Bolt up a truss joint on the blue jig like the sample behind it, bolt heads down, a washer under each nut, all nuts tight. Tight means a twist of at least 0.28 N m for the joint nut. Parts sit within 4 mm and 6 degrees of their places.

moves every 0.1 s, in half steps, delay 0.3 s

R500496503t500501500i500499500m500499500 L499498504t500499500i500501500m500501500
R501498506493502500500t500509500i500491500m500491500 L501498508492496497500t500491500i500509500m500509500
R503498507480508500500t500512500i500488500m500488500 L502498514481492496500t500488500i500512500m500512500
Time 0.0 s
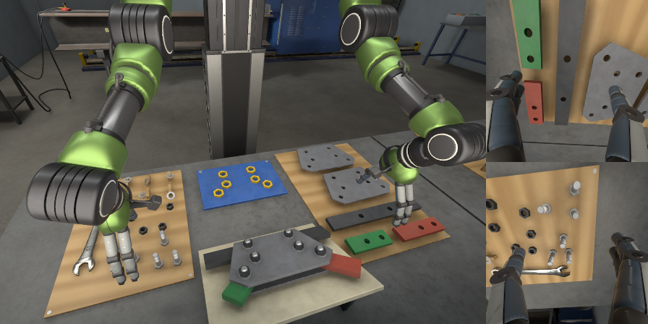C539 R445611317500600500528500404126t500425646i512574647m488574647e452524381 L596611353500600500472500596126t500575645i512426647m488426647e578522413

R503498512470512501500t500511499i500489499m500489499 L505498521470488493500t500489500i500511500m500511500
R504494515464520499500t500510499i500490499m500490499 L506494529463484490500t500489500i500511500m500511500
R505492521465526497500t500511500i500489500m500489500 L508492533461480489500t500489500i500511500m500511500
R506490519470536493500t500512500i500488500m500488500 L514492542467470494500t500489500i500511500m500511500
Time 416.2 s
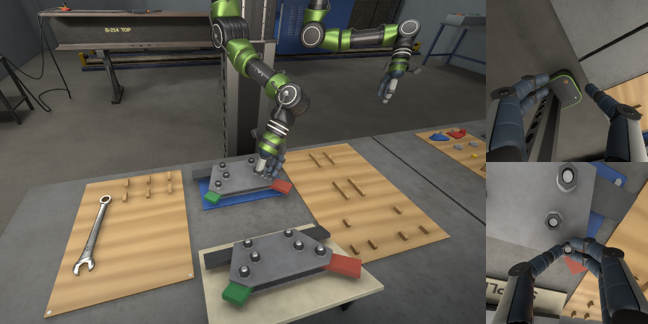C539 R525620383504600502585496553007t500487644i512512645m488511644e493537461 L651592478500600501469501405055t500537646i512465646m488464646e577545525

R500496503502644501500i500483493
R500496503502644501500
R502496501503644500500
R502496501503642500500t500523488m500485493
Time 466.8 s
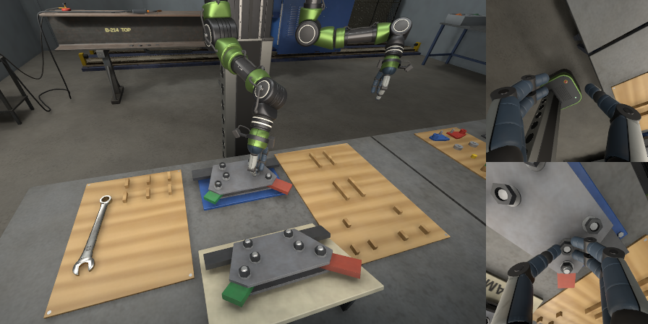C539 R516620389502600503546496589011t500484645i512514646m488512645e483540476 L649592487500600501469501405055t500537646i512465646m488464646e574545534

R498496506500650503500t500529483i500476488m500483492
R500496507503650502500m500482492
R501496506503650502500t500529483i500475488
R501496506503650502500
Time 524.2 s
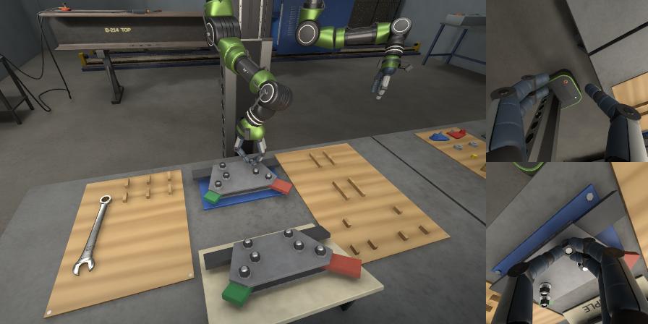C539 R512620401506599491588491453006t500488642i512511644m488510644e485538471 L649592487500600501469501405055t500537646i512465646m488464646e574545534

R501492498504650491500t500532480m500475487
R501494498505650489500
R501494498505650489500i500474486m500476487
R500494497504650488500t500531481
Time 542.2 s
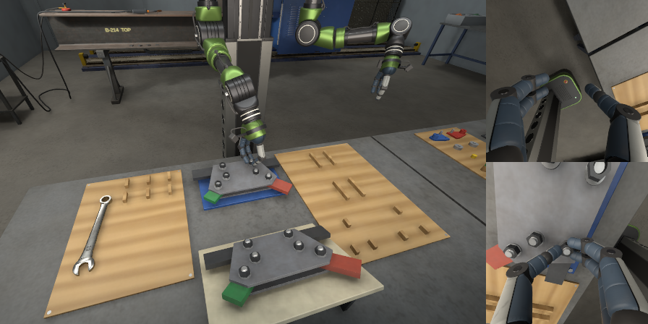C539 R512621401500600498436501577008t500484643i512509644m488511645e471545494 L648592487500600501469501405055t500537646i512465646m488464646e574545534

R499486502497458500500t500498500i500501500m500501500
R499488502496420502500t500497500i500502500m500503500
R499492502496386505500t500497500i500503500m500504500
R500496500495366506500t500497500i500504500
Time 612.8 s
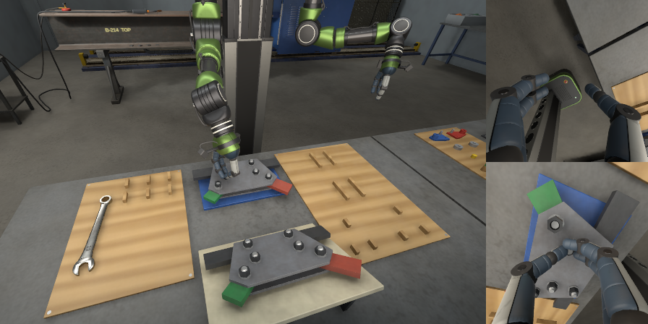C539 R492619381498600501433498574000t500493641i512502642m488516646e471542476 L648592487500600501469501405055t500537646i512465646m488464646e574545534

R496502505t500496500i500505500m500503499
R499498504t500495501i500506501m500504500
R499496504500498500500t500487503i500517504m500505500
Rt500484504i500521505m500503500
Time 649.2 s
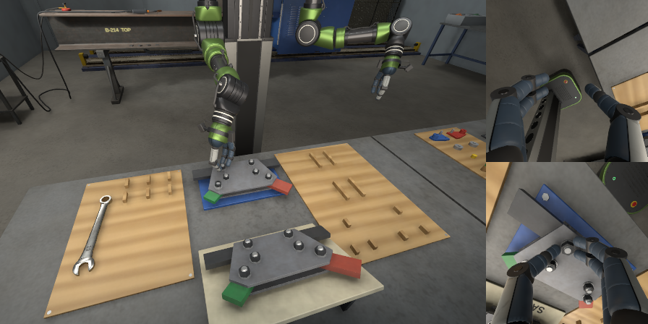C539 R488620394503600497548502588017t500482646i512517647m488517647e471545492 L649592487500600501469501405055t500537646i512465646m488464646e574545534

R498498503500640493500t500512495i500492497m500492497
R499498502502646494500t500515493i500489495m500489495
R499498502503648492500t500511496i500494498m500493498
R500496500503650492500t500508498i500495499m500496499
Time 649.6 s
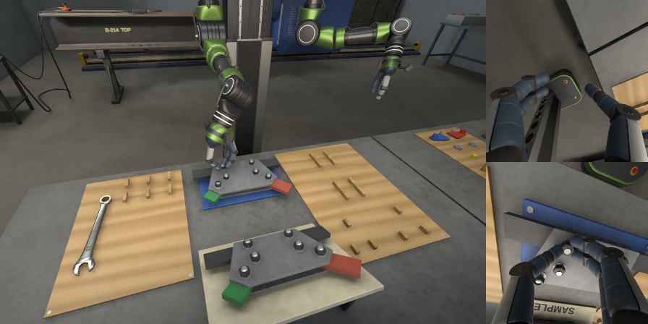C539 R488620394505600496583498555008t500487645i512512646m488512646e473544487 L649592487500600501469501405055t500537646i512465646m488464646e574545534

R500496500503650492500t500507498i500496499m500497499
R501496498503650492500t500504498i500497499m500498499
R501496498503648492500t500503499i500499499m500501500
R502496501504648491500t500501500
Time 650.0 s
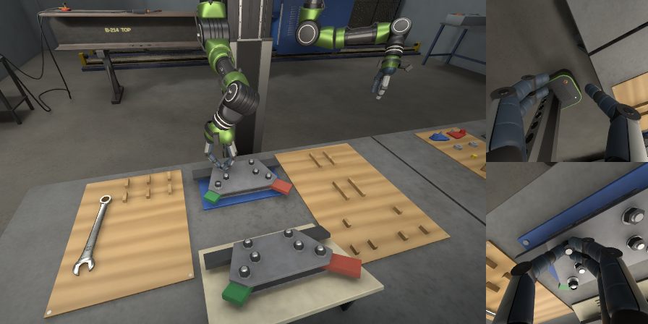C539 R488620394505600492595493468004t500489644i512511646m488510645e477540473 L648592487500600501469501405055t500537646i512465646m488464646e574545534

R500496500504648491500t500501500i500501500m500502501
R500498500504650491500t500501500m500502501
R500498500504650491500
R500498500503650490500t500501500
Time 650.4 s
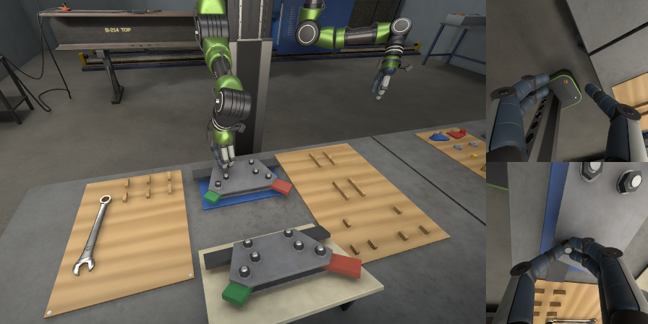C539 R488620394502599490542490410006t500487645i512511645m488511645e477537465 L649592487500600501469501405055t500537646i512465646m488464646e574545534

R500498500501650488500
R500498500501650488500
R500498500501650488500m500501500
R500498500501650488500t500503499
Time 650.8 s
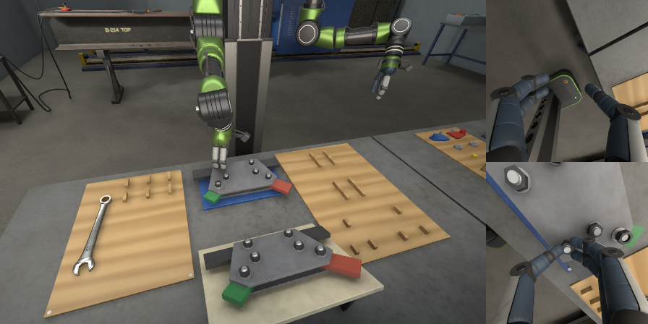C539 R488620394498600491463491408009t500486645i512513646m488512646e473538465 L649592487500600501469501405055t500537646i512465646m488464646e574545534

R500498500499650487500
R500498500499650487500t500504499m500499500
R500498500499650487500t500505499i500498500
R500498500498650489500m500498499
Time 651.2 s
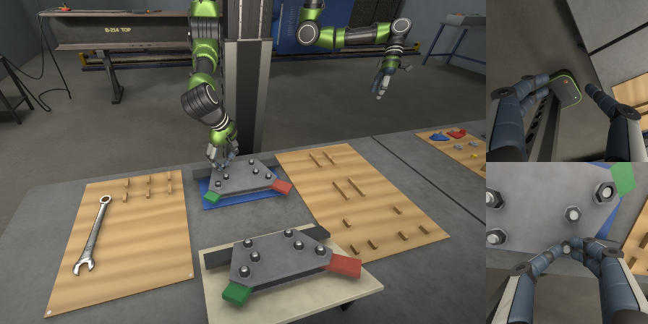C539 R488620394496600493411493454010t500485645i512513646m488513646e470540472 L649592487500600501469501405055t500537646i512465646m488464646e574545534

R498498499498648489500t500504499
R498498499497642490500t500503499i500499500m500499500
R497500498497634490500m500501501
R498498499496606492500t500503499i500499500
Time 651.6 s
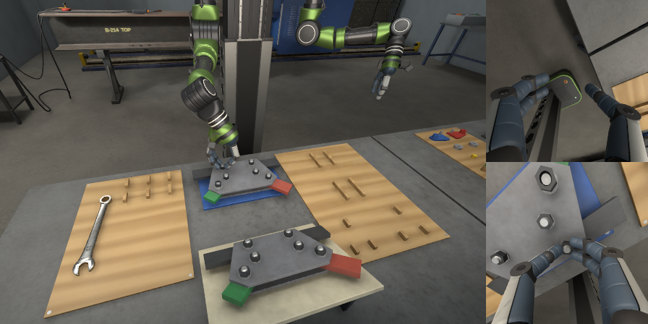C539 R489620394497600498410498543009t500486646i512513646m488512646e469544487 L649592487500600501469501405055t500537646i512465646m488464646e574545534

R498498499495566496500t500503499
hold
hold
hold
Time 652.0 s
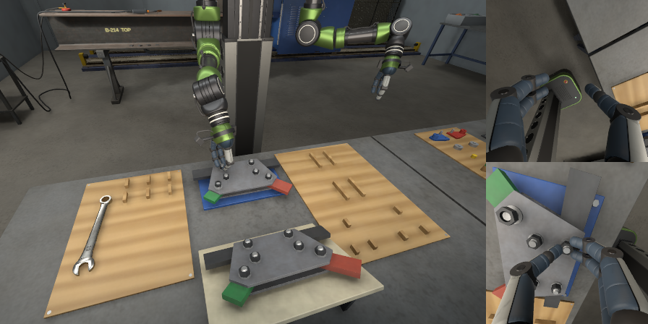C539 R489620394500600499451501587009t500486646i512513647m488513647e469545494 L649592487500600501469501405055t500537646i512465646m488464646e574545534

hold
Rt500502499
Rt500501500i500499500
Rt500501500i500499500
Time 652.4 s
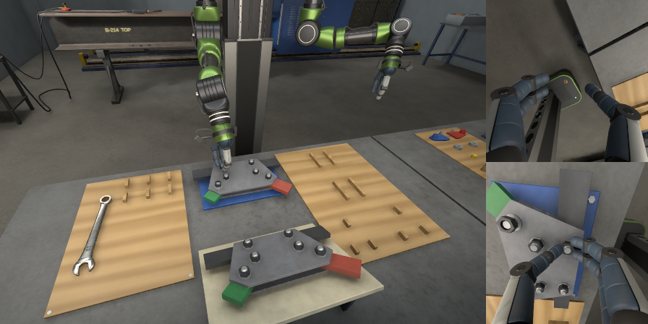C539 R489620394500600497456502590011t500485646i512514647m488513647e469545494 L649592486500600501469501405055t500537646i512465646m488464646e574545534

Rt500499500i500501500m500502500
Rt500498500i500503500m500503500
Rt500497499i500504500m500505500
Rt500493499i500508499m500508500
Ri500506499
Rt500496500m500504500
Rt500499500
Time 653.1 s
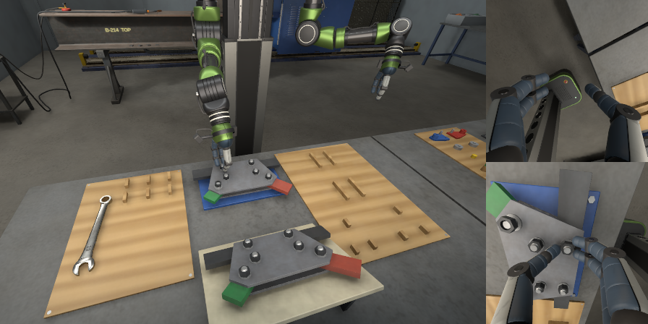C539 R489620394499600497456502590019t500481646i512517647m488517647e469545494 L649592487500600501469501405055t500537646i512465646m488464646e574545534

hold
R500484500500490500500
R498462499500474500500
R497454498501452498500
R496460495501430498500
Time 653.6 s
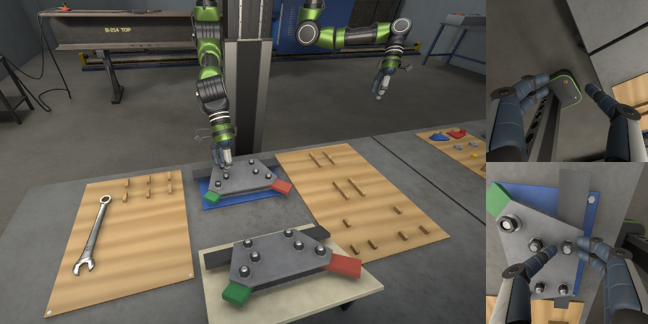C539 R489620394500600498455502589029t500476646i512522646m488522647e469545494 L649592487500600501469501405055t500537646i512465646m488464646e574545534

R496474492501414498500
R499484492500406500500
R497490490500404500500
R499492492500402500500
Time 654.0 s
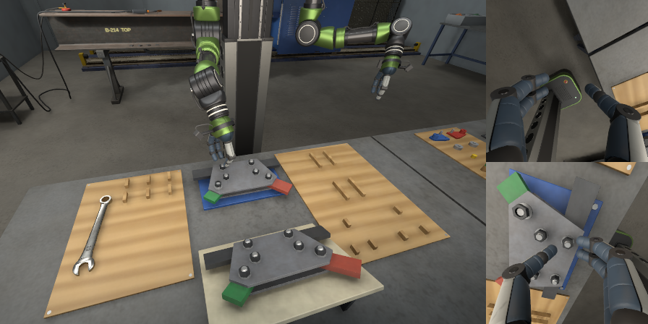C539 R488614393500600498433501575029t500476646i512522646m488522647e469545493 L649592487500600501469501405055t500537646i512465646m488464646e574545534

R497492490501402498500
R499494492501402498500
R497496490501402498500
R499496492500402500500
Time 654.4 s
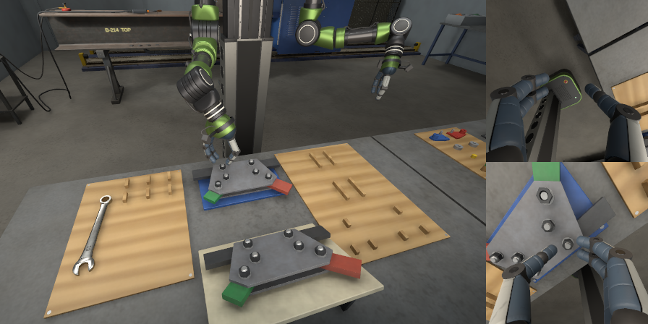C539 R488613392500600499405501531029t500476646i512522646m488522647e469544485 L649592486500600501469501405055t500537646i512465646m488464646e574545534

R497496493502402501500
R497496493502402501500
R497496493502402501500
R499498492500404500500
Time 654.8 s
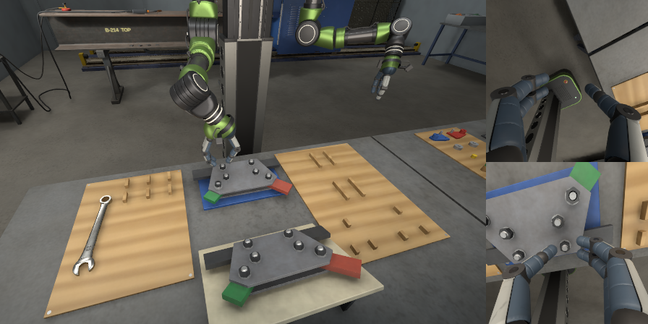C539 R488612390501600499404500471029t500476646i512522646m488522647e469540471 L649592487500600501469501405055t500537646i512465646m488464646e574545534

R500498493494404501500
R499498494485406504500
R498498496477406505500
R497498498471408506500
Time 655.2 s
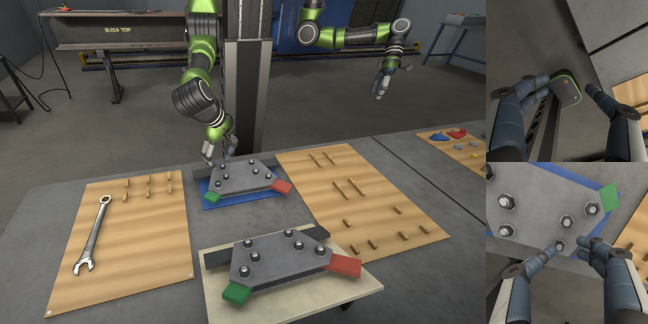C539 R487612389501600498432499426029t500476646i512522646m488522647e470536460 L649592486500600501469501405055t500537646i512465646m488464646e574545534

R497498498474408509500
R498496496479406509500
R499496494486406512500
R499498492497404515500
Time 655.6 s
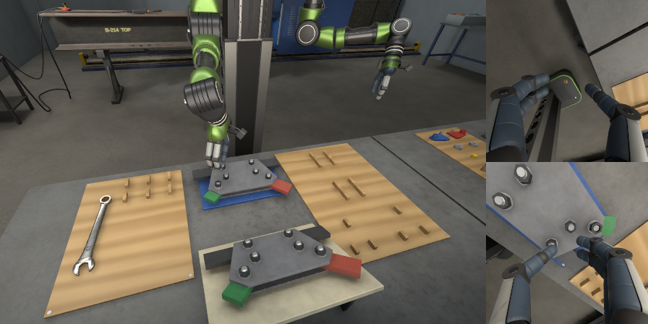C539 R487612387502599485477486404029t500476646i512522646m488522647e472537463 L649592487500600501469501405055t500537646i512465646m488464646e574545534

R499498492506404516500
R500498490516406516500
R500498490521408515500
R499498492525408513500
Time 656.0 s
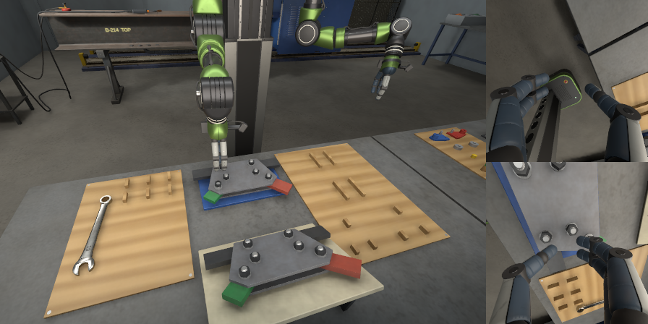C539 R487612386504598481523481405029t500476646i512522646m488522647e474537464 L649592487500600501469501405055t500537646i512465646m488464646e574545534

R497498493522406511500
R497498493514404508500
R496498495506404505500
R496498495502402501500
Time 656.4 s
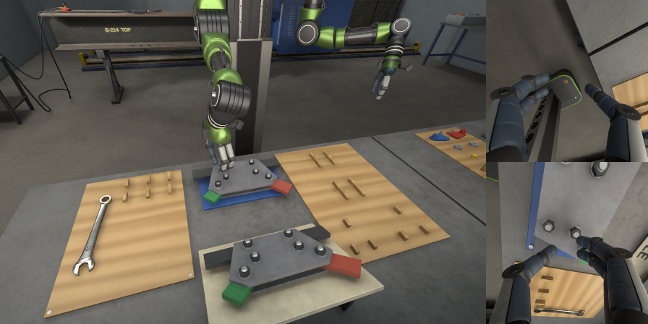C539 R487612384503600495572495431029t500476646i512522646m488522647e479533456 L649592486500600501469501405055t500537646i512465646m488464646e574545534

R495498496500402500500
R496498495498402499500
R495498494498402499500
R496498492498404499500
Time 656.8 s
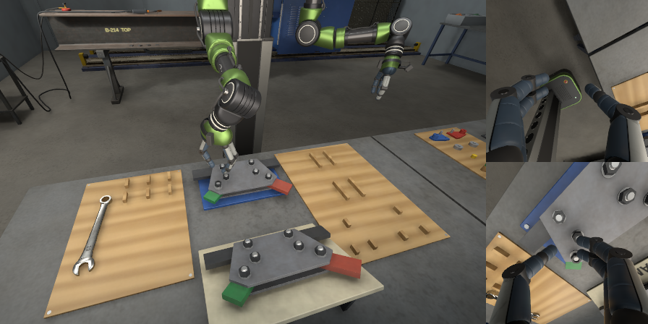C539 R486612383503600500597497478029t500476646i512522646m488522647e480535460 L649592487500600501469501405055t500537646i512465646m488464646e574545534

R496500495499422502500
R497498498499450502500
hold
hold
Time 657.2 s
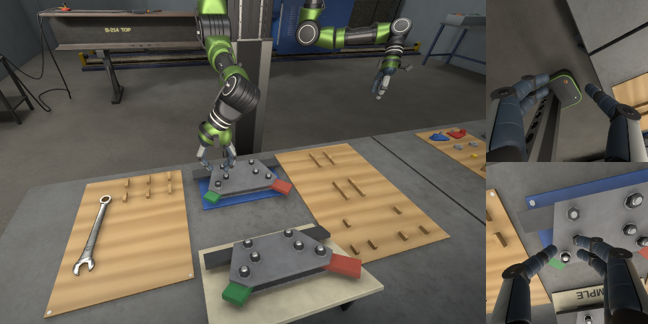C539 R486612382504600501596496529029t500476646i512522646m488522647e478538468 L649592487500600501469501405055t500537646i512465646m488464646e574545534

hold
hold
hold
B504499500
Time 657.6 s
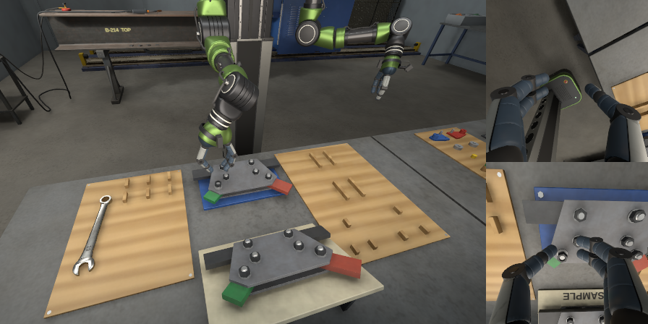C539 R486612381503600501592497539029t500476646i512522646m488522647e477539469 L649592487500600501469501405055t500537646i512465646m488464646e574545534

B514497500
B523494499
B525494499
B516496499
hold
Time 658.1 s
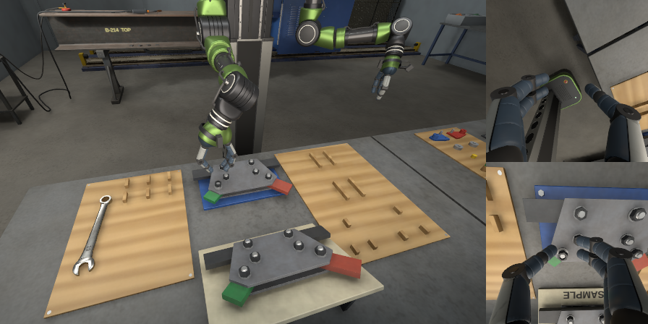C539 R486611380503600501592497539029t500476646i512522646m488522647e478539467 L649592485500600500469500405055t500537646i512465646m488464646e574545531

hold
hold
hold
hold
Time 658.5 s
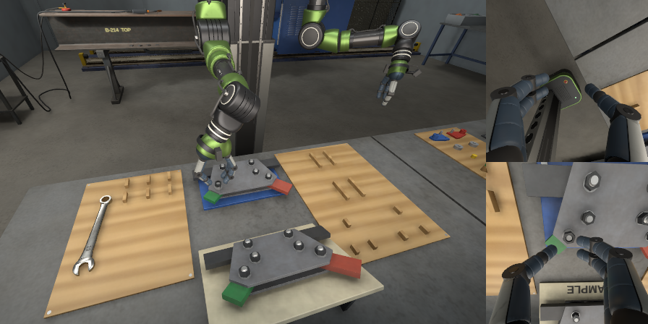C539 R486613370503600502592497538029t500476646i512522646m488522647e478539460 L649593474500600502469502405055t500537646i512465646m488464646e574545524

R501506488
hold
hold
hold
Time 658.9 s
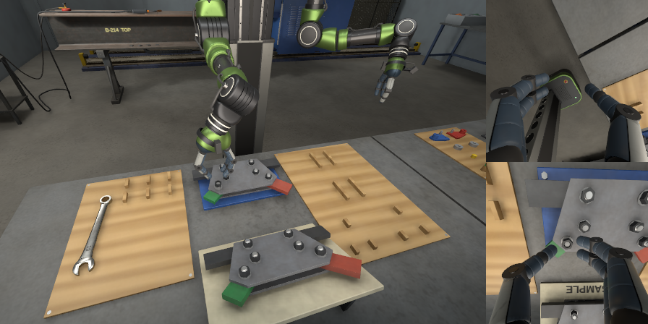C539 R486612373503600501592497538029t500476646i512522646m488522647e478539460 L649592478500600500469500405055t500537646i512465646m488464646e575545525

hold
hold
hold
hold
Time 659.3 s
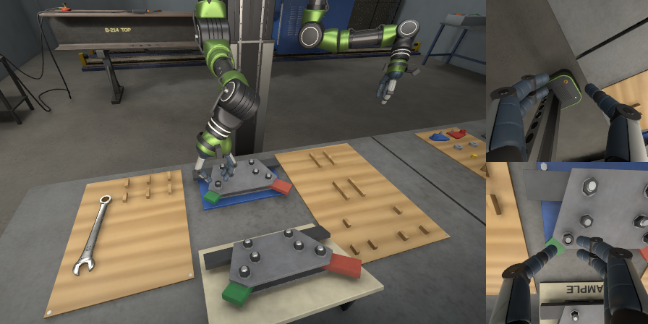C539 R486612372503600501592497538029t500476646i512522646m488522647e478539460 L649592476500600501469501405055t500537646i512465646m488464646e574545524

R502516497
R504528495500498500500
R504534498
R502530501
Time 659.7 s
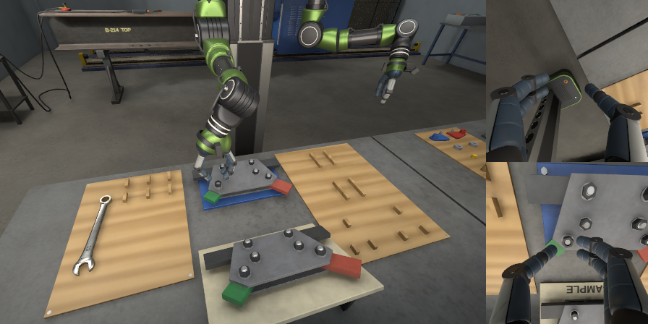C539 R486612372503600501592497538029t500476646i512522646m488522647e478539460 L649592477500600501469501405055t500537646i512465646m488464646e575545524

R500526503
R500522500
hold
hold
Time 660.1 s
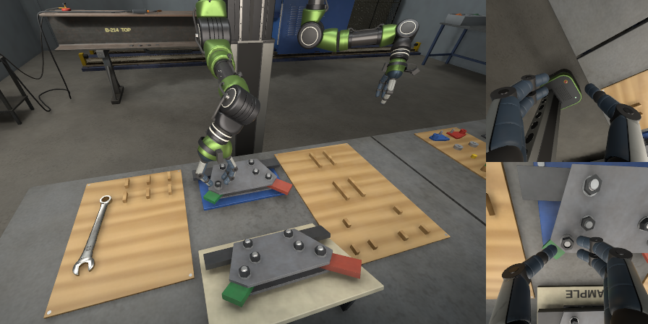C539 R487617371503600501592497539029t500476646i512522646m488522647e479538458 L649592477500600501469501405055t500537646i512465646m488464646e574545524

hold
R499500502
hold
hold
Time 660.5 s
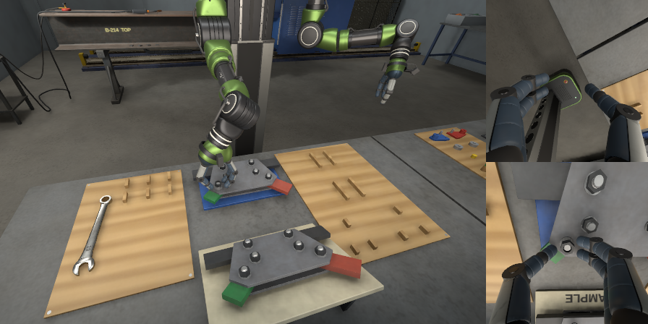C539 R487620371503600501592497539029t500476646i512522646m488522647e479538457 L649592477500600501469501405055t500537646i512465646m488464646e575545524

R498496506500516500500t500504500i500496500m500495500
R497494508500530500500t500505500m500494500
R497494508500534500500t500505500i500496500m500494500
R498498506500536500500t500505500i500496500m500495500
R499500504500564500500t500505500i500496500
R500500503500598500500t500501500i500496500
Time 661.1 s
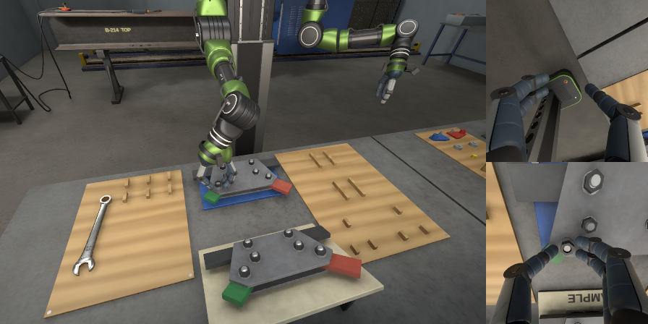C539 R487620372503600501594497533023t500479646i512520646m488519647e479537456 L649592477500600501469501405055t500537646i512465646m488464646e575545524

R500498503500626500500t500508496i500495498m500493497
R498498503502640501500t500518491i500489495m500486494
R498496503502646501500t500523488i500486493m500484492
R499494504503648500500t500522489i500485494m500486494
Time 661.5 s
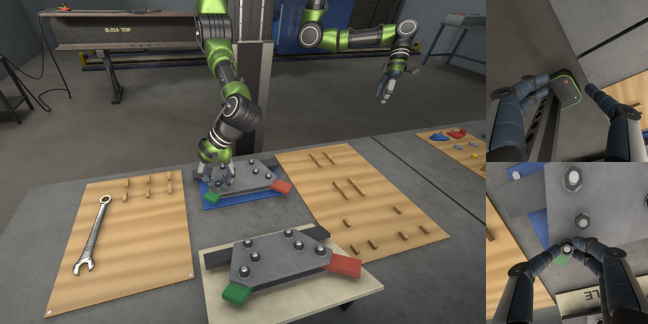C539 R487620372504600500600496502015t500483646i512516646m488514647e480535451 L649592477500600501469501405055t500537646i512465646m488464646e574545524

R500494503503650500500t500525487i500482492m500484492
R500494503503650500500t500527485i500480491m500482491
R502494501503650500500
R500494500501650498500i500482492
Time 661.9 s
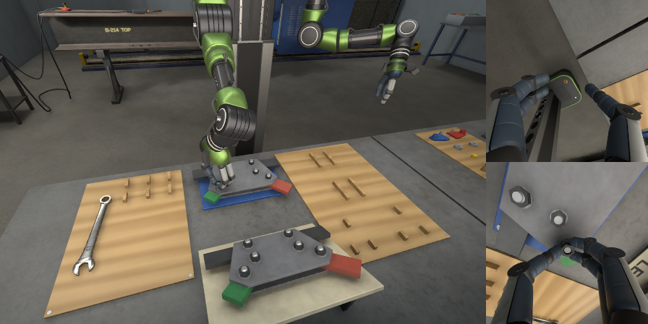C539 R486620372502600497565496424008t500486644i512513645m488509645e480526436 L649592476500600501469501405055t500537646i512465646m488464646e574545524

R500494500501650498500t500525486i500483492
R500494500500650497500
R498494499500650497500t500524487i500484492m500483492
R498494499500650497500
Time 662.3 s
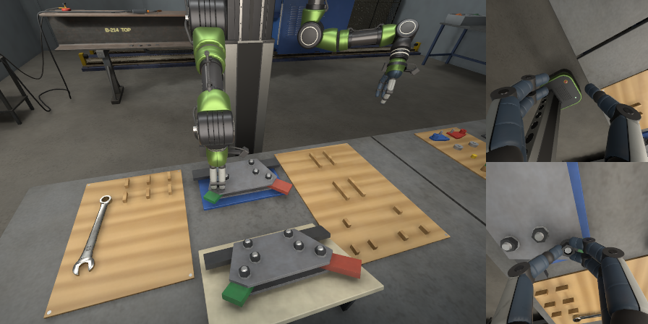C539 R487620372499600497489497401007t500486643i512512645m488509645e475524434 L649592477500600501469501405055t500537646i512465646m488464646e574545524

R498494499500650497500
R498494499498650496500
R498494499497652498500
R497494500497652498500
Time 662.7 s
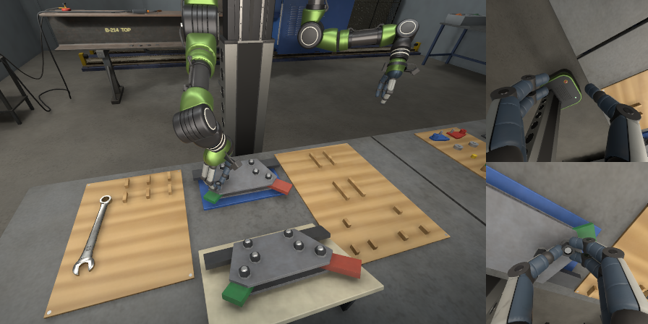C539 R487620372496600498427496432007t500486643i512512645m488509645e471530441 L649592477500600501469501405055t500537646i512465646m488464646e575545524

R497494500497652498500 L498498503
R497494500497650498500
R497494500496644499500
R497494500496636499500
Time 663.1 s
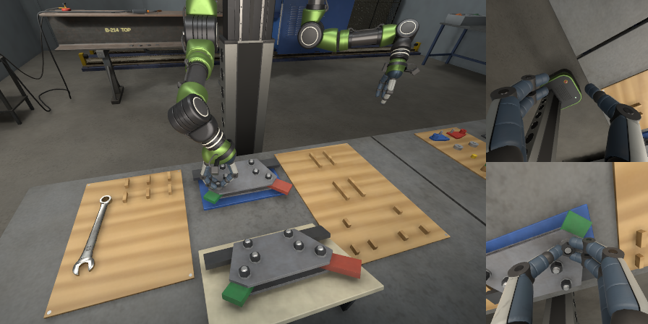C539 R487620372496600502402496517007t500486643i512512645m488509645e470539459 L649592477500600501469501405055t500537646i512465646m488464646e574545524

R497494500493606500500
R497494500493564500500t500523488
hold
Ri500485493
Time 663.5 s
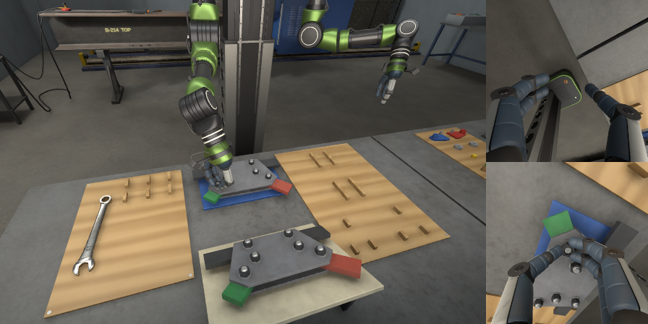C539 R487620372498600505441495581007t500486643i512511644m488509645e471542468 L649592477500600501469501405055t500537646i512465646m488464646e574545524

R497494500m500484492
hold
Rt500521490i500486494m500485493
R499492502t500510496i500494497m500493497
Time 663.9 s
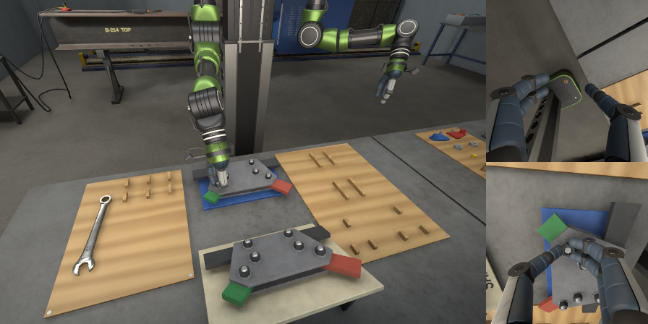C539 R487620372499600503458497591007t500486643i512512645m488509645e471543470 L649592477500600501469501405055t500537646i512465646m488464646e574545524

R499488502499496502500t500499500i500501500m500501500
R499488502500468500500t500498500i500502500m500502500
R499490502500430500500t500498500i500503500m500503500
R499494502500396500500t500498500i500503500m500503500
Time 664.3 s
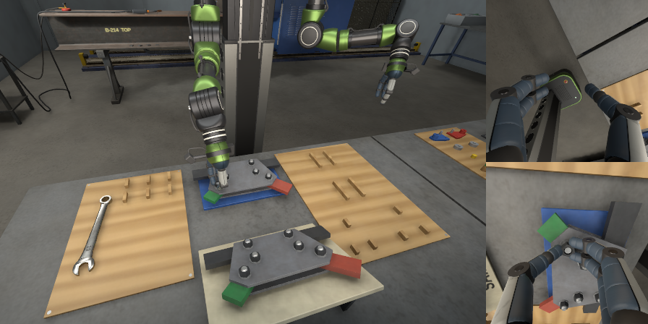C539 R487620372499600503459497591007t500486644i512512645m488509645e471543470 L649592477500600501469501405055t500537646i512465646m488464646e574545524

R499498502498374499500t500495500i500505500m500508500
R500498500498362499500t500494500i500505501m500510501
R500498500500358497500t500494500i500505501m500507501
R500496500500356497500t500498501
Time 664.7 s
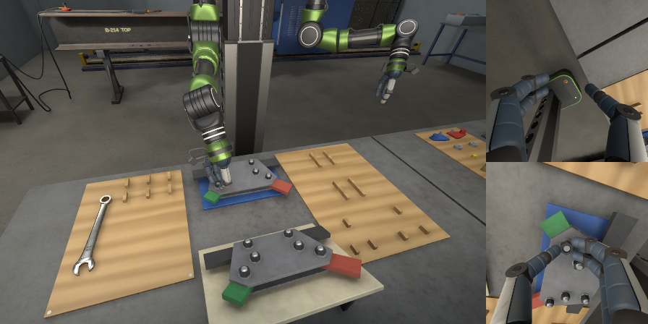C539 R487619372497600503428496570017t500481645i512516645m488514645e470541466 L649592477500600501469501405055t500537646i512465646m488464646e574545524

R500496500501356496500t500501501i500502501
R500496503502356497500
R500496503501358498500
R500496503501358498500
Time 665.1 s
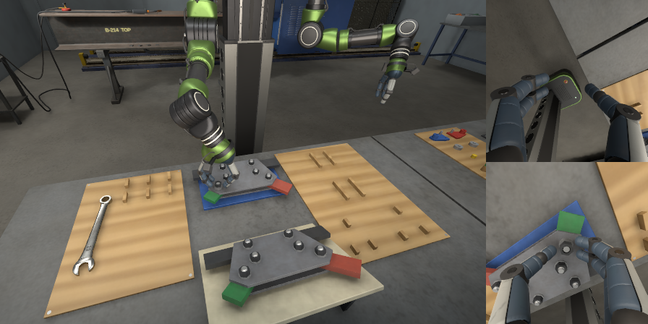C539 R487619372496600500401496510029t500475645i512521646m488521646e469538457 L649592477500600501469501405055t500537646i512465646m488464646e574545524

R500496503503358500500
R499496504503356500500
R499496504502356501500
R499496504502356501500
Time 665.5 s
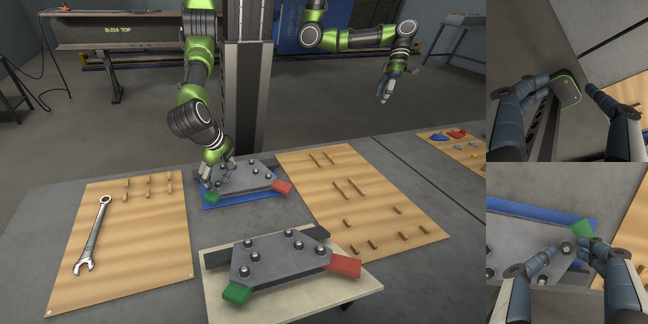C539 R487619372498600497423496437027t500477645i512522647m488521646e471531443 L649592477500600501469501405055t500537646i512465646m488464646e574545524

R499496504502356501500
R498496503503356502500
R498496503500356503500
R498496503500358503500
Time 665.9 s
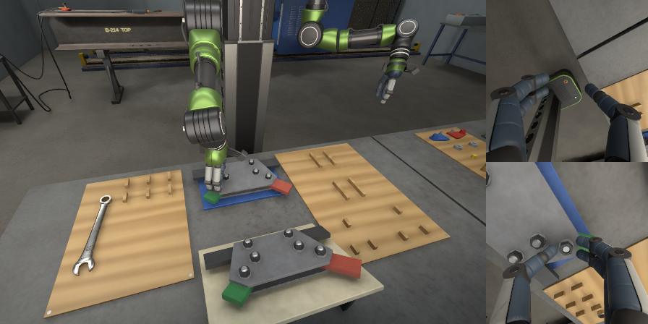C539 R487619372500600496490496401027t500477645i512522647m488521646e475525434 L649592477500600501469501405055t500537646i512465646m488464646e574545524

R498498503500358503500
R499498504500358503500
R499498504500356503500
R498498503499356502500
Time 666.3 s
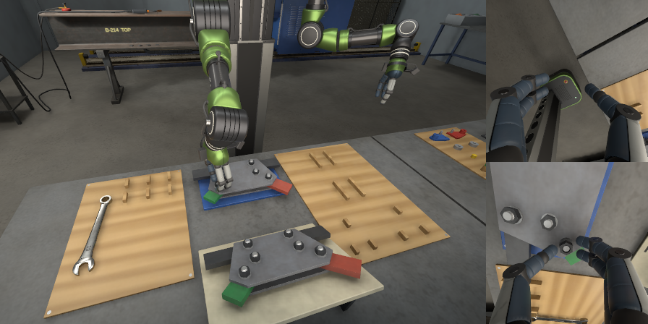C539 R486619372503600497563496423027t500477645i512522647m488521646e480526437 L649592477500600501469501405055t500537646i512465646m488464646e574545524

R499498502499356502500
R496498502499356502500
R496498502499356502500
R496498502497372500500
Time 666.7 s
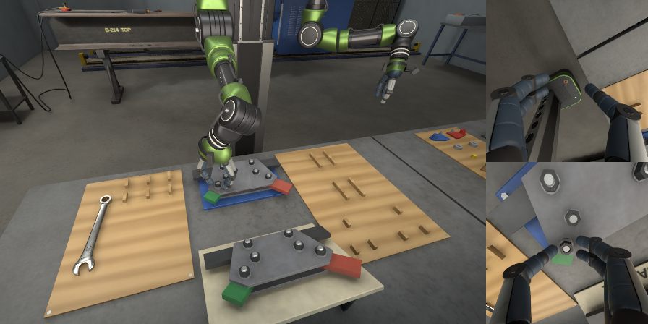C539 R487619372504600500599496489027t500477645i512522647m488521646e481534449 L649592477500600501469501405055t500537646i512465646m488464646e574545524

R497500500494402501500
R497500500496436499500
R499500502497466500500
R499500502
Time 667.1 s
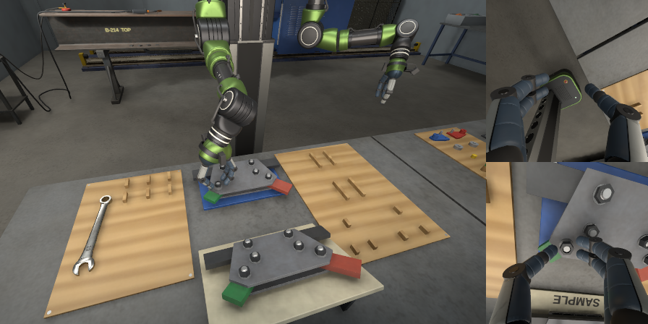C539 R487619372502600504578496562027t500477645i512522647m488521646e477540462 L649592477500600501469501405055t500537646i512465646m488464646e574545524

hold
hold
hold
R500500500498492499500t500504500i500496500m500497501
